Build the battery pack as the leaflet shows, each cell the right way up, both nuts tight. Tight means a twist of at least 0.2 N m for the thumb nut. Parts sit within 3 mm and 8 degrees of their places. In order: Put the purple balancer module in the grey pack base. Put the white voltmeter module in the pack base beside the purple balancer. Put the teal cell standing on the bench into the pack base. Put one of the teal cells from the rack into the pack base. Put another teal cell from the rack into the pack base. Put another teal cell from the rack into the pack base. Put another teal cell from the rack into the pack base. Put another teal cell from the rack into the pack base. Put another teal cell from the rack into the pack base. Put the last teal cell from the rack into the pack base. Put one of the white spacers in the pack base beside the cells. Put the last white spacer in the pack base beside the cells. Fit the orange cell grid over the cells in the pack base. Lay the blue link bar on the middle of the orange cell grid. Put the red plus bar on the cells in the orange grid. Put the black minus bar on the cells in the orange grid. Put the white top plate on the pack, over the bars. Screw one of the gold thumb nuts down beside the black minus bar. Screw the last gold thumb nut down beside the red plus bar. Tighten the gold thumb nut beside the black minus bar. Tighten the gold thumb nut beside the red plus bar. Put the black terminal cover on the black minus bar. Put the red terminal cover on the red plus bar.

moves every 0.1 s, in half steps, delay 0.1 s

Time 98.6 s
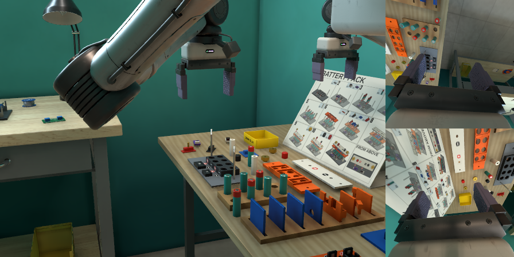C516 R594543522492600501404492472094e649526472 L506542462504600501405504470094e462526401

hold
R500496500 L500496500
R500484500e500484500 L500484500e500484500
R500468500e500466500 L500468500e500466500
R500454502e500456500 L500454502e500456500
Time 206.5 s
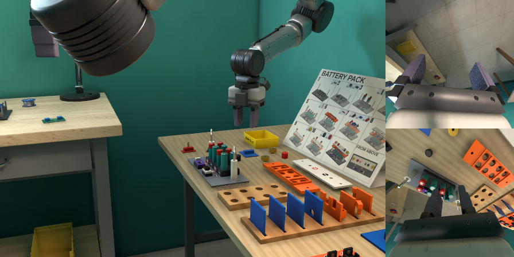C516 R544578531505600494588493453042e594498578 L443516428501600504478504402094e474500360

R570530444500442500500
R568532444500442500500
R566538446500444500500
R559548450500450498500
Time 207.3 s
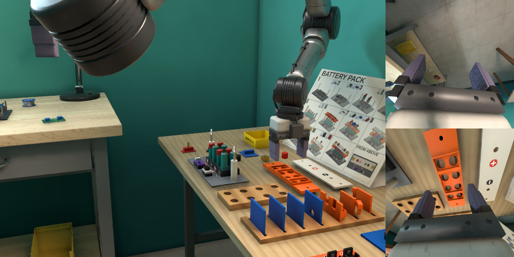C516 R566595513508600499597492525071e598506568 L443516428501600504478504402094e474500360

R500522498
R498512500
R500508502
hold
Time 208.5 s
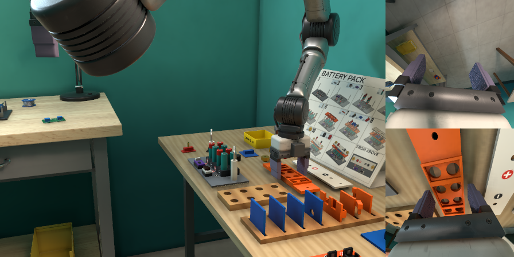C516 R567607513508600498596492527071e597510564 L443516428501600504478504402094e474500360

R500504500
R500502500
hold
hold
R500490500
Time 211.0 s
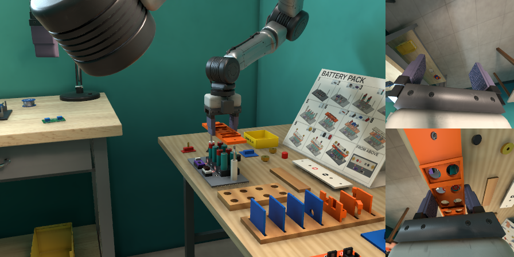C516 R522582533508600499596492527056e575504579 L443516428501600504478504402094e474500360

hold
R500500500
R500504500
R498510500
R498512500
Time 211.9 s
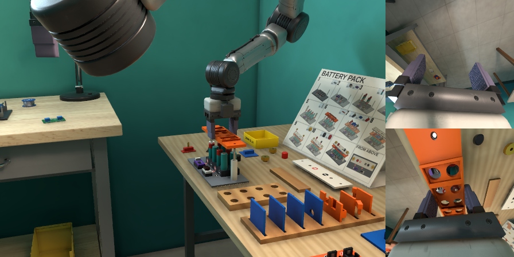C516 R522585533508600499596492527056e575505578 L443516428501600504478504402094e474500360

R500510500
R500510500
R500510500
R500512498
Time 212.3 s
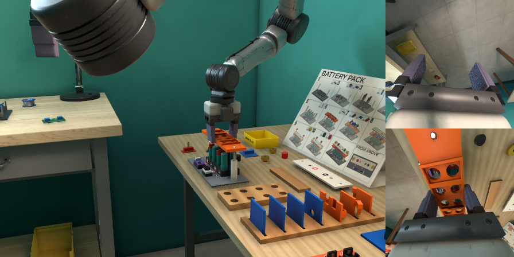C516 R522587533508600499596492527056e575506577 L443516428501600504478504402094e474500360

R500512498
R500512498
R500512498
R500510498
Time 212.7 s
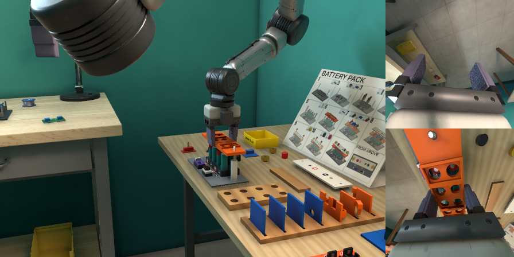C516 R522590533508600499596492527056e574507576 L443516428501600504478504402094e474500360

R500510498
R500512498
R500512498
R500512498
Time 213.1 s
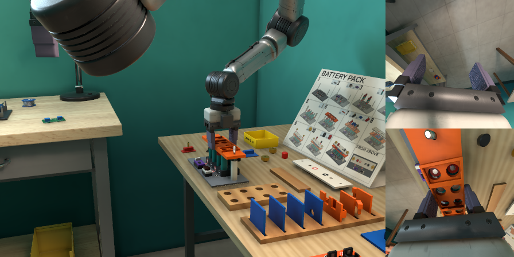C516 R522592533508600499596492527056e574508575 L443516428501600504478504402094e474500360

R500512498
R500508498
R500504498
hold
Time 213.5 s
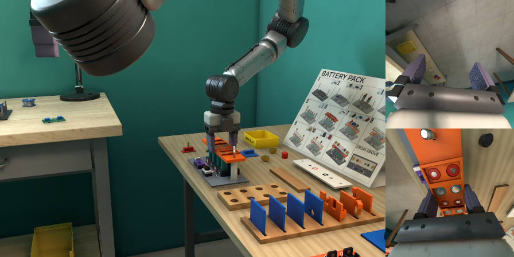C516 R522594533508600499596492527056e574509574 L443516428501600504478504402094e474500360

hold
R500502498500498500514
R500500498500498500507
hold
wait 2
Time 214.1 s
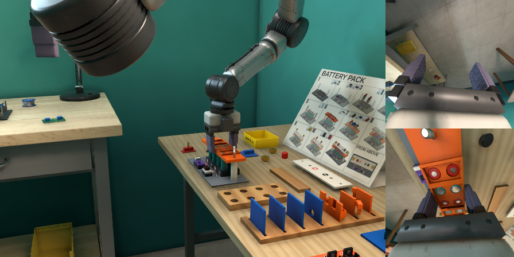C516 R522594533508600499596492528058e574509574 L443516428501600504478504402094e474500360

hold
hold
hold
R500486500
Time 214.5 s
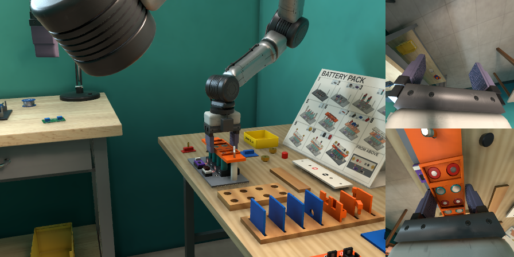C516 R522594533508600499596492528063e574509574 L443516428501600504478504402094e474500360

R502470502
R508456512
R519452528500502500486
R537470558
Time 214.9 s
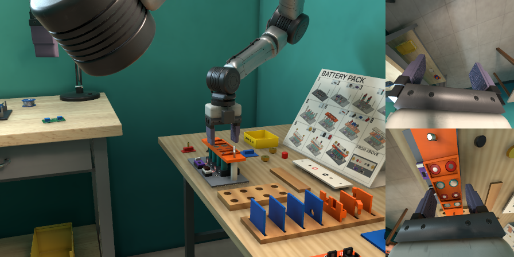C516 R523587534508600499596492528063e575506577 L443516428501600504478504402094e474500360

R556494587500502500500
R567514603500502500500
R571526606
R567540603500502500500
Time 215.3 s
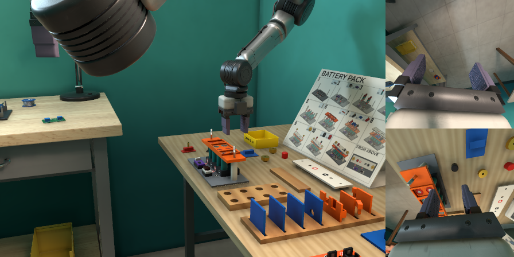C516 R535587553508600499596492526049e581492587 L443516428501600504478504403094e474500360

R561548594
R542552565500502500500
R524550535
R508540512
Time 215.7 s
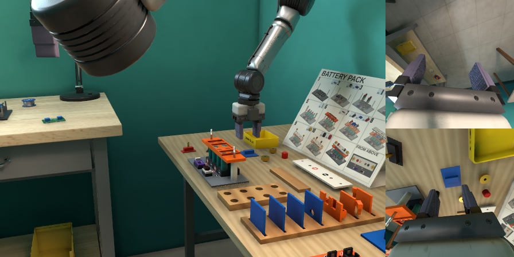C516 R545596569508600499596492525049e585485590 L443516428501600504478504402094e474500360

R502526502
R500514500
R500508500
hold
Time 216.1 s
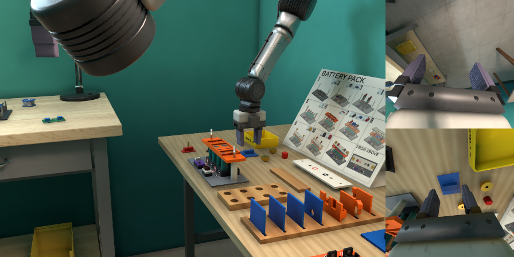C516 R547602570508600498596492525049e584489588 L443516428501600504478504402094e474500360

hold
hold
R502512500
R502524500
R502530500
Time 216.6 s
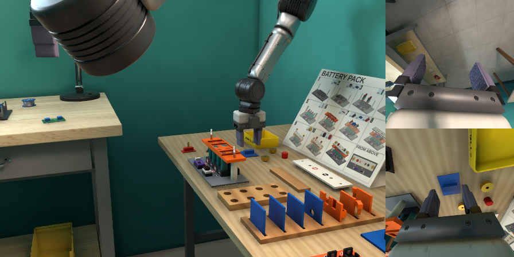C516 R547603571508600499596492525049e584490588 L443516428501600504478504402094e474500360

R500526502500500500474
R498518502
R498510502
R500504500
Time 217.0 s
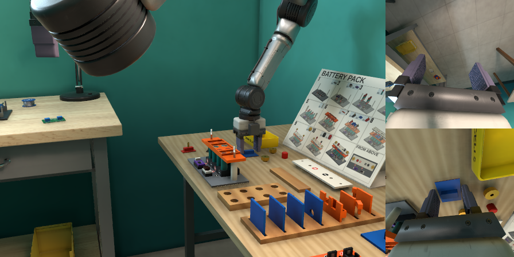C516 R547609571508600498596492525046e583494585 L443516428501600504478504402094e474500360

hold
hold
R502488500
R499470496
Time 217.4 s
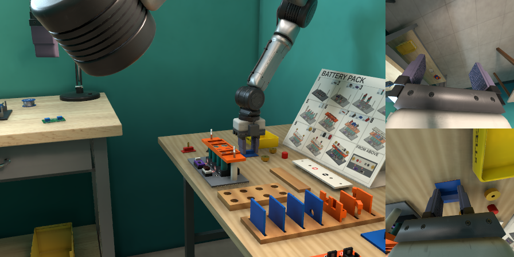C516 R546609571508600499596492525033e583494585 L443516428501600504478504402094e474500360

R487446483
R473428462
R456424434500498500500
R442430413
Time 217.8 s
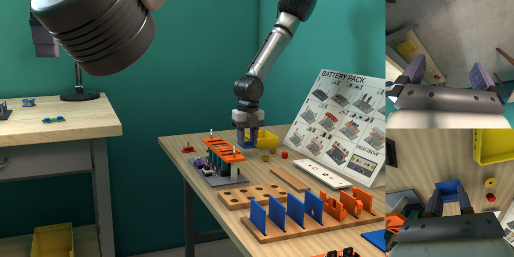C516 R544599567508600499596492525033e584489588 L443516428501600504478504402094e474500360

R434438401500498500500
R436446400
R440458403500498500500e476558465
R446474412
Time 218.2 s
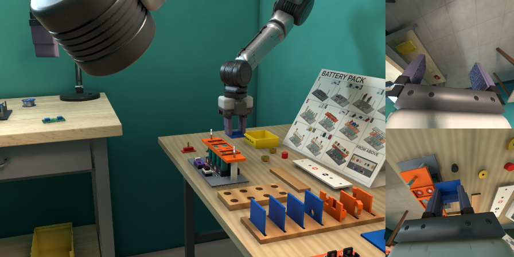C516 R531585547508600499596492526033e580493586 L443516428501600504478504402094e474500360

R460498435498498500500
R473520462
R489526484
R495520493
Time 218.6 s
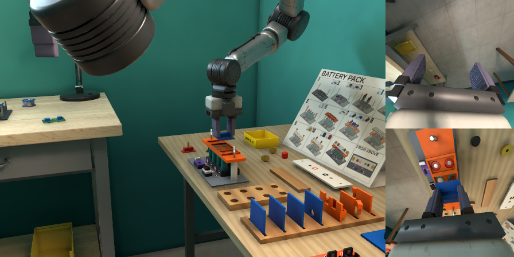C516 R522584533509600499596492528033e575504578 L443516428501600503478504402094e474500360

R500512500
R500508502
R500504500
hold
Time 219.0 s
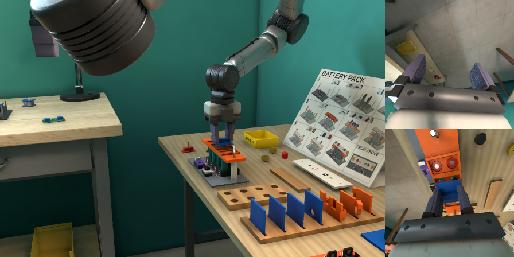C516 R522587533508600499596492528033e574506577 L443516428501600504478504402094e474500360

hold
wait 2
R500504502
R498508502
R498512502
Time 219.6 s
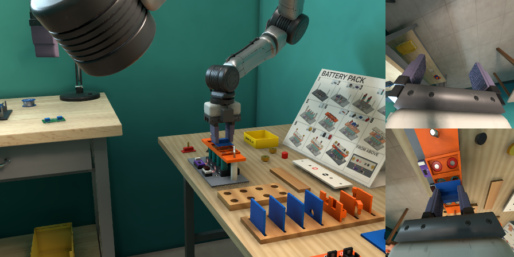C516 R522587533508600499596492528033e574506577 L443516428501600504478504402094e474500360

R498512500
R500512500
R500510500
hold
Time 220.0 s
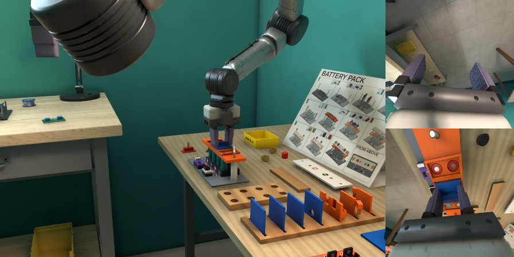C516 R521590533509600499596492528033e574507576 L443516428501600504478504402094e474500360

R500500500
R500500498
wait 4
R500500498500500500515
R498500498500500500507
hold
hold
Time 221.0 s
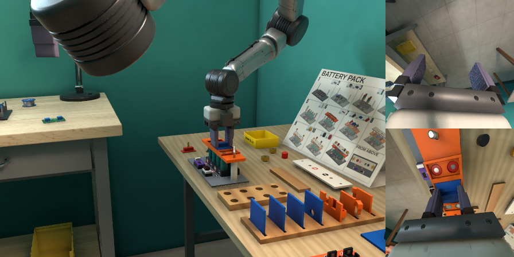C516 R521590533509600499596492528033e574508575 L443516428501600504478504402094e474500360

hold
hold
hold
hold
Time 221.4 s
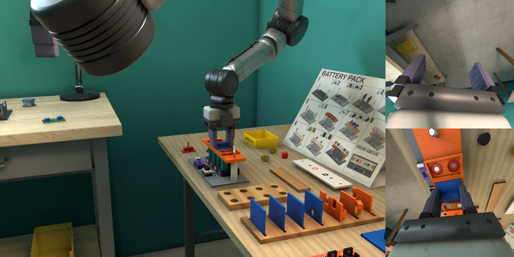C516 R521590533508600499596492528040e574508575 L443516428501600504478504402094e474500360

R502488502
R501472504
R496452509500508500500
R490442518500518500488
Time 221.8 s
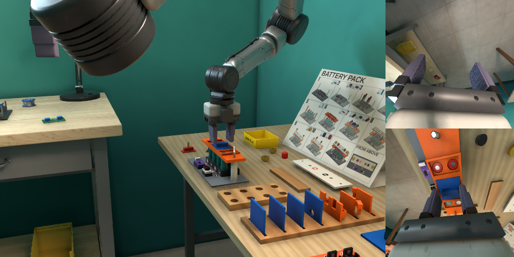C516 R521586533508600499596492527040e574506577 L443516428501600504478504402094e474500360

R478450540500534500500
R468468561500552500500
R460488570500562500500
R458504569500566500500
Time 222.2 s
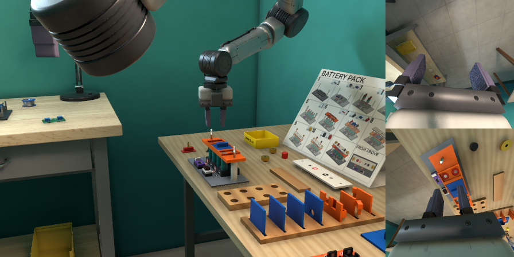C516 R517577542507600496600492498028e575501582 L443516428501600504478504402094e474500360

R459514572500566500500
R461518574500566500500
R461520574502566500500
R459520572502566500500
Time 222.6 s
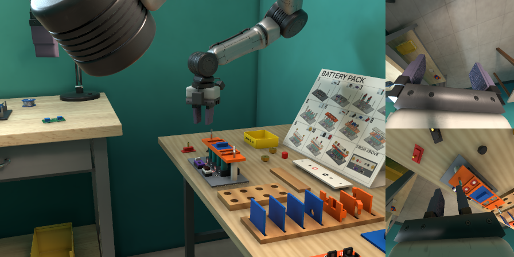C516 R510580555505600493587492451028e574501582 L443516428501600504478504402094e474500360

R459526572500564500500
R462536570500562500500
R465550562502556500500
R472562550502546500500
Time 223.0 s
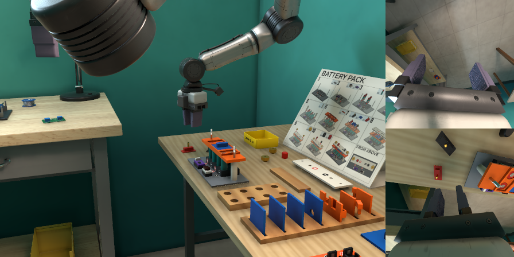C516 R503586566502600491559492420028e570505578 L443516428501600504478504402094e474500360

R482562531500528500500
R491554517502514500500
R496538507
R500524502
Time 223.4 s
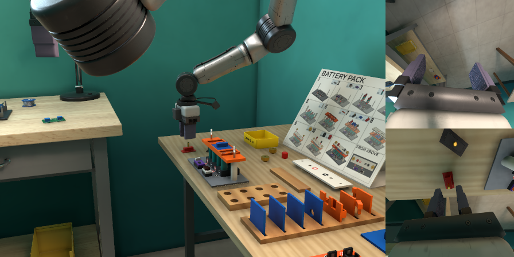C516 R498599572500600492538492408028e564512572 L443516428501600504478504402094e474500360

R502514500
R502508500
R500504500
hold
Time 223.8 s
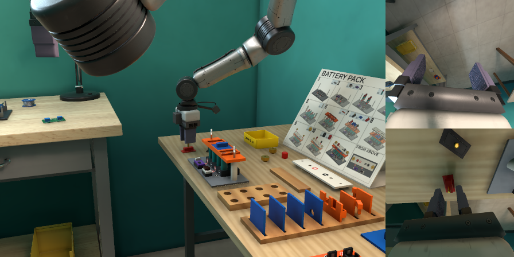C516 R498602573500600492538493408028e562513570 L443516428501600504478504402094e474500360

hold
hold
R502512500500504500500
R504526499500508500500
R504530499
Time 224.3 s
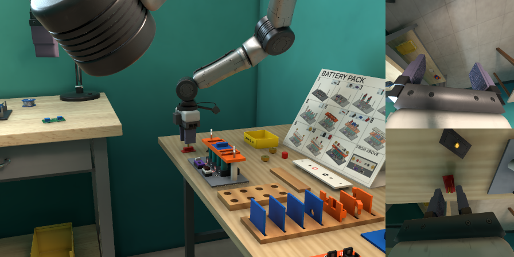C516 R498603573500600492537493407028e562514569 L443516428501600504478504402094e474500360

R500526498500502502478
R498518500
R500512502500500500500
hold
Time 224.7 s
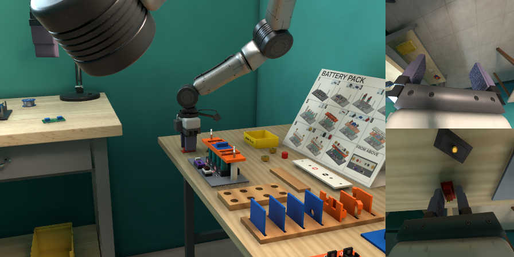C516 R498609572499600492535493407028e560516567 L443516428501600504478504402094e474500360

hold
hold
hold
hold
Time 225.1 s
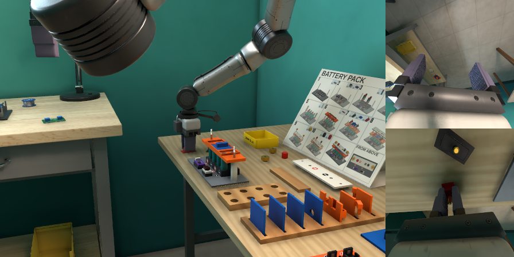C516 R498609573499600492535493407013e560516566 L443516428501600504478504402094e474500360

hold
R500488500
R500472500
R503446496
R509424485
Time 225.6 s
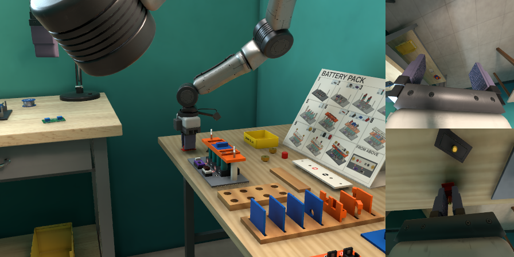C516 R498606572499600492535493407013e561515568 L443516428501600504478504402094e474500360

R523412464500502500500
R538412442498504500500
R550420422498504500500
R554432411498506500500e558484505
